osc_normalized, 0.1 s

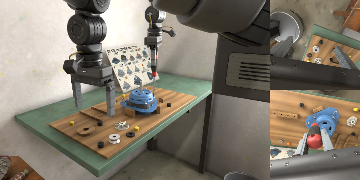R 471 -188 250, 1 0 -100, -26 97 0, 31. L 420 271 205, 0 0 -100, 100 1 0, 110. Base. Camera 39 647 430, 51 -80 -32, -84 -54 -1

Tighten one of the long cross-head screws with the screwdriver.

[0.004, -0.002, 0.018, 0.000, 0.000, 0.000, 0.99, 0.000, 0.000, 0.000, 0.000, 0.000, 0.000, -1.00, 0.000, 0.000, 0.000]
